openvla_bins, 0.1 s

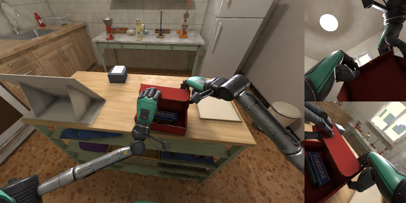R 160 -27 539, -7 48 88, -39 -82 42, 50, tips 16 14 124, 21 79 126, 4 79 125, -13 80 122, -27 82 109. L 23 -31 499, 31 -58 75, -1 79 61, 0, tips 15 -42 124, 21 -54 125, 4 -55 126, -13 -55 123, -27 -56 109. Base. Head 6 39. Camera 1340, -1 -73 -69

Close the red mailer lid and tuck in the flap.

128 131 128 136 128 127 130 128 128 128 128 128 128 128 128 128 128 128 128 128 128 128 128 132 126 128 128 128 0 128 128 128 128 128 128 128 128 128 128 128 128 128 128 128 128 128 128 128 128
